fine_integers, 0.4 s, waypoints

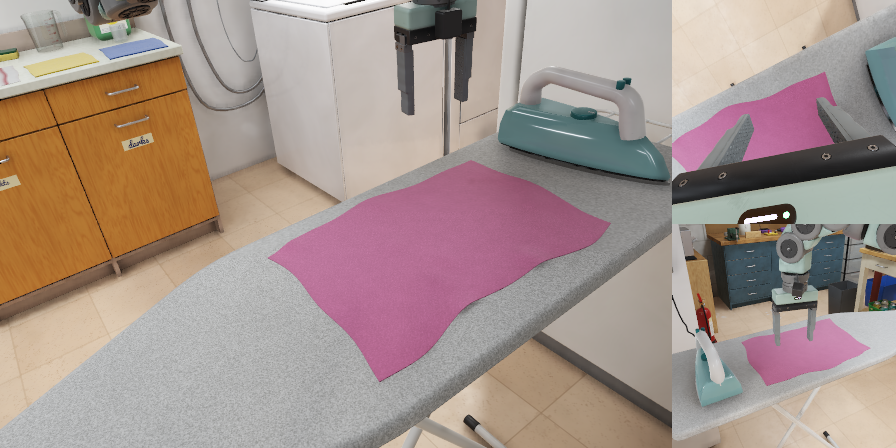R 755 181 1019, 0 0 -100, 43 90 0, 85. Base. Camera 1180 -491 1302, -60 60 -54, 75 66 -10
75522,18117,101916,-6985,-30612,-23,8493,0,0,0

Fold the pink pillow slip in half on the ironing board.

76543,2597,100442,-11439,-29285,21,6793,-2,-4,0
